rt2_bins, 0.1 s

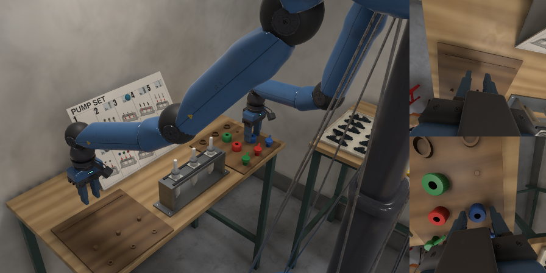R 446 -292 835, 0 0 -100, 0 -100 0, 54. L 573 394 887, 0 0 -100, 0 -100 0, 30. Base. Camera -261 859 1710, 53 -64 -55, -76 -65 2

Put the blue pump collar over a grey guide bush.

0 128 128 128 128 128 128 110 128 128 128 128 128 128 175 128 128 128
